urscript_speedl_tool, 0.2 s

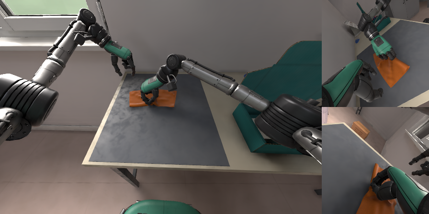R -53 379 378, -1 100 5, -100 -1 4, 0, tips 18 51 119, 23 55 125, 6 49 121, -10 41 58, -22 41 52. L -166 284 472, 0 100 -1, -100 0 5, 27, tips 15 -18 124, 15 -76 126, 7 -43 75, -10 -40 67, -22 -38 60. Base. Head 3 34. Camera 394, -1 74 67, 100 1 0

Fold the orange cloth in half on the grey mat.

speedl(in_tool([-0.008, 0.005, -0.040, 0.00, 0.00, 0.00]), a=5) # right
rq_move(173) # right
set_thumb([-0.003, -0.071, 0.013]) # right
set_index([0.005, 0.041, 0.006]) # right
set_middle([0.000, 0.046, 0.005]) # right
set_ring([0.001, -0.001, 0.016]) # right
set_little([-0.005, -0.009, 0.011]) # right
speedl(in_tool([0.000, 0.000, 0.000, 0.00, 0.00, 0.00]), a=5) # left
rq_move(183) # left
set_thumb([0.000, 0.000, 0.000]) # left
set_index([0.000, 0.000, 0.000]) # left
set_middle([0.000, 0.000, 0.000]) # left
set_ring([0.000, 0.000, 0.000]) # left
set_little([0.000, 0.000, 0.000]) # left
set_base([0.000, 0.000, 0.00])
set_head([0.00, 0.00])
